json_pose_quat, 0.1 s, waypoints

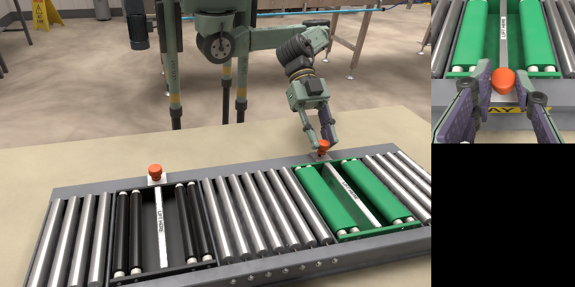R 710 146 914, 83 1 -56, 0 -100 -1, 27. Base. Camera 1212 -212 1307, -79 17 -58, 21 98 1
{"arm": {"position": [0.710, 0.146, 0.914], "rotation": [0.004, -0.882, 0.001, -0.472], "gripper": 0.027}, "base": [0.000, 0.000, 0.000]}

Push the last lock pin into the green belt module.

{"arm": {"position": [0.711, 0.147, 0.899], "rotation": [0.001, -0.887, -0.001, -0.461], "gripper": 0.016}}
